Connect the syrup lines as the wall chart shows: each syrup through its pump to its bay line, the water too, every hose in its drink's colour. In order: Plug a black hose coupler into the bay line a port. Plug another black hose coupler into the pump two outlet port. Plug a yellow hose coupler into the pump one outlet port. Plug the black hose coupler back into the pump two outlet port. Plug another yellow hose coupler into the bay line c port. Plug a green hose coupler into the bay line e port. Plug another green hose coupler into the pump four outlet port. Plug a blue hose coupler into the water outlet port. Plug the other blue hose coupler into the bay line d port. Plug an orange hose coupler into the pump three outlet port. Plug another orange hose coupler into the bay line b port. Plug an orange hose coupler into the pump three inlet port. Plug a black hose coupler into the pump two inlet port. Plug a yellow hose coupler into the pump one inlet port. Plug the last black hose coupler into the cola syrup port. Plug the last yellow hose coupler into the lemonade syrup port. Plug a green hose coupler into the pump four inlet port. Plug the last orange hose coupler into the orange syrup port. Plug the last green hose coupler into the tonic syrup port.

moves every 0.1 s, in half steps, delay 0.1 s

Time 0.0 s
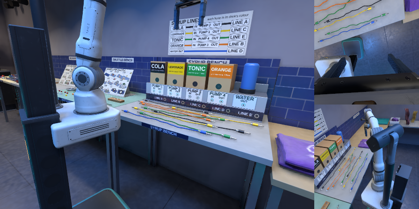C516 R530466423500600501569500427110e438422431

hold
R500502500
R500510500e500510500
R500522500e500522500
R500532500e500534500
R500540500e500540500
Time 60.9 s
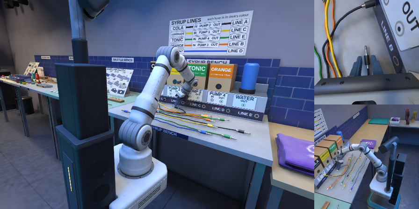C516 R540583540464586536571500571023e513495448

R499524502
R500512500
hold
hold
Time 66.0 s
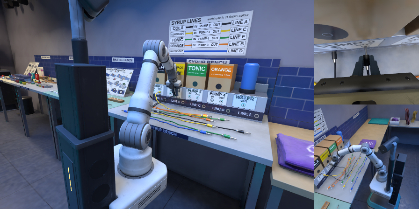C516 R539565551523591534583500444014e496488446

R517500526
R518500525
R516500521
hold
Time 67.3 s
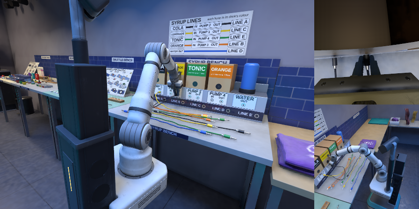C516 R541565555523591535583500444024e497490449

hold
R500492500
R501474498500502500500
R506462485500508500500
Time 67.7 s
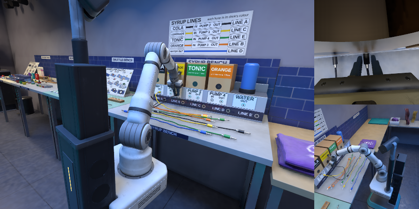C516 R541563555523591535583500444022e497490448

R517464466500518500500
R528476449501528498500
R532490438501534498500
R536502435501536498500
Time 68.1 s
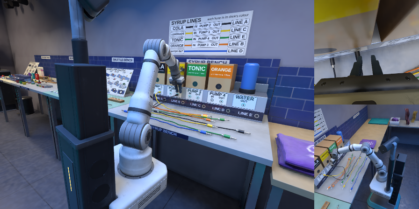C516 R545558547528591531573500432022e496487444

R539508437501538498500
R540514440502538497500
R539518442502538497500
R542518441501538498500
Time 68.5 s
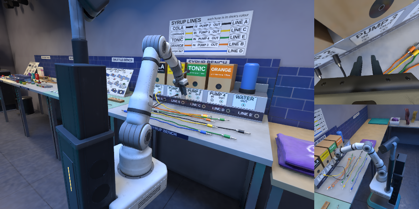C516 R555560532539590522549500413022e496484436

R543520442501538498500
R542522441499538497500
R541520443499538497500
R541520443499536497500
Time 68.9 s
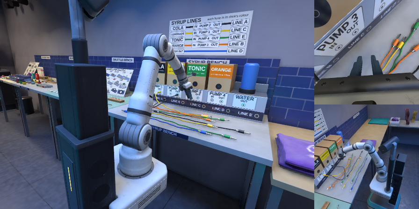C516 R564565520544589511523500403022e498483435

R542520441499536497500
R541520443500538496500
R541520443499538497500
R539522442499538497500
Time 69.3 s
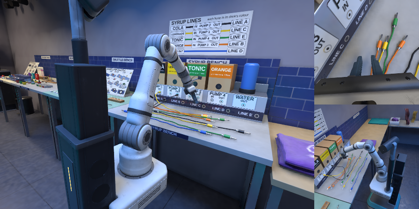C516 R573569507547588498495500400022e500484434

R540520440499538497500
R537520445499534497500
R534518450499530497500
R525520461499524497500
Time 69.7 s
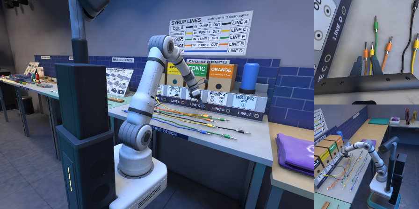C516 R581574496547587486470500405022e504485434

R514524476498516499500
R506522490
R502512497500502500500
hold
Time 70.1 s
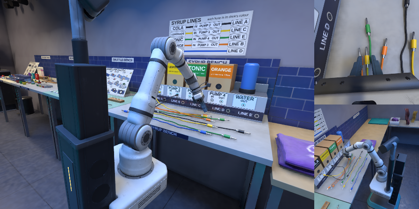C516 R583578492546587482463500407022e506486435

hold
hold
R505500499495500501489
R512500495489500503500
R521504492483500506500
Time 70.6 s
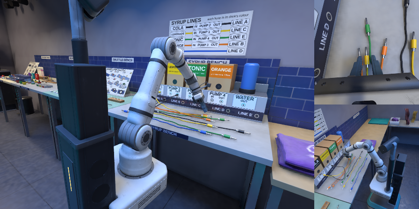C516 R584578492545587479463497407020e508487437

R526508487479502508500
R528520488478502510500
R524530491479500508500
R513534494
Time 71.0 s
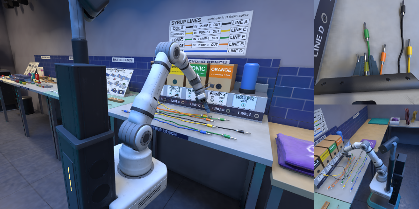C516 R589581490540585466463481409011e515492444

R504530498497500501511
R502516504500500500500
R503506511
R494500506
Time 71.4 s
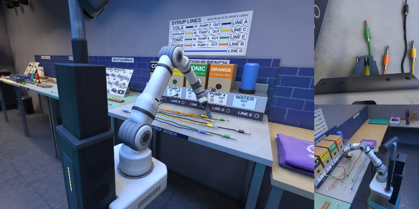C516 R590586490539585463463478410017e516495446

R481500496
R473500498
R468500507
R470500512
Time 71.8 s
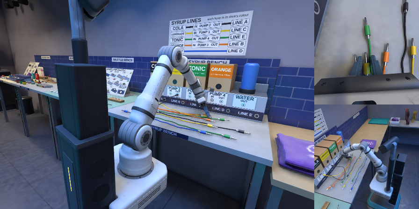C516 R586586490539585463463478410022e514493445

R476502509
R488502505
hold
hold
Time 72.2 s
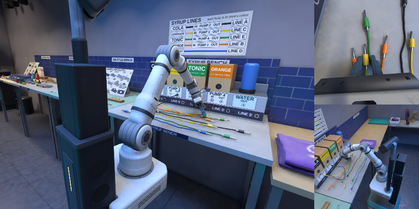C516 R582586492539585463463478410022e512493446

R500500500500500500478
hold
hold
hold
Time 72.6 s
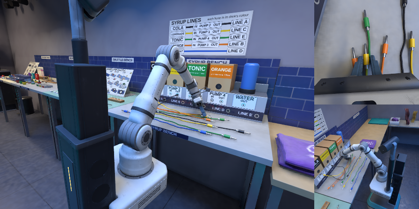C516 R582586492539585463463478410016e512493446

hold
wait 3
R500482500500498500500
R501468503500496500500
R499464509503486499500
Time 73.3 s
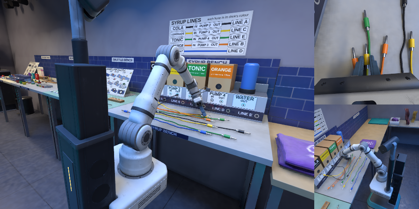C516 R582584492539585464464478409014e512492445

R503470515504474498500
R503476518505468499500
R504484521507464500500
R503490523507462500500
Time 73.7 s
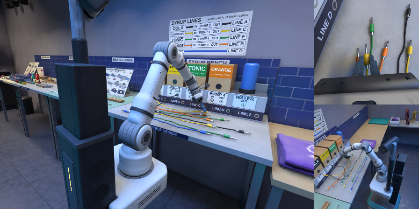C516 R583578495546585475482481404014e508488440

R503492523505462499500
R502494524505464499500
R502496524506464501500
R500498523506462501500
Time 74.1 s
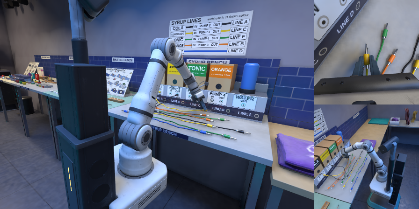C516 R583577501551586492509485401014e506486436

R501496522506462501500
R500496521506464501500
R499498522508464502500
R499496522507462504500
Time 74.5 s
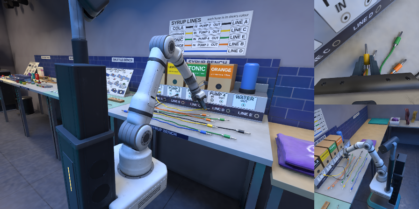C516 R584577505550586510536490407014e505484432

R499496522505462503500
R499498522505464503500
R496498523505464503500
R497498521504462505500
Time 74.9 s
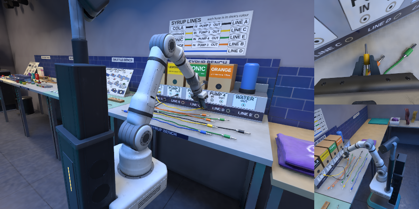C516 R583576510543587526560495420014e505483430

R497498521504462505500
R498500520505466503500
R495504516503470502500
R496510511502478504500
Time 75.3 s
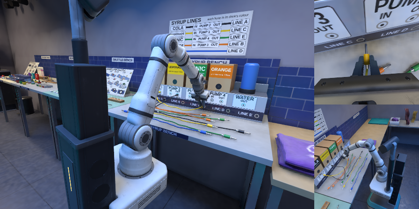C516 R583576515532586539578499437014e508484430

R498516508501486503500
hold
hold
hold
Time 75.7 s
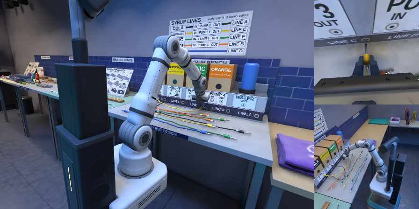C516 R582578516527587542583500444014e509485431

hold
hold
R500500500
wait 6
R507500509500498500500
R513500517500496500500
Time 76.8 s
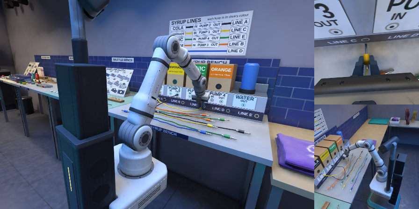C516 R582578516527587542583500445014e510485431

R515500522
R515498522
R517498526
R521502528
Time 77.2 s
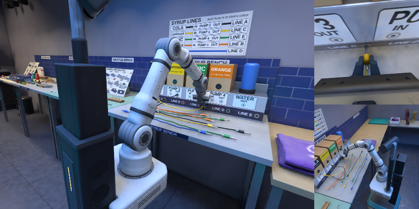C516 R585578521527587542584500446014e513488435

R519502527
R519502527
R515502522
R507502511
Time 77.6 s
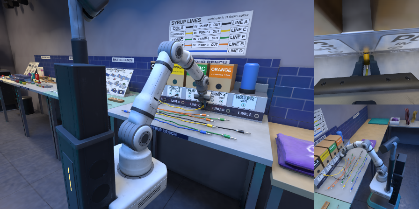C516 R588578525526587541584501446014e515490438

R502500504
R498500499
R498500496
hold
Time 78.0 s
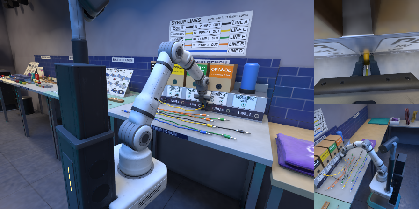C516 R588578525527587542584500446014e515489437

hold
R498498496500500500514
R498498496500500500509
hold
hold
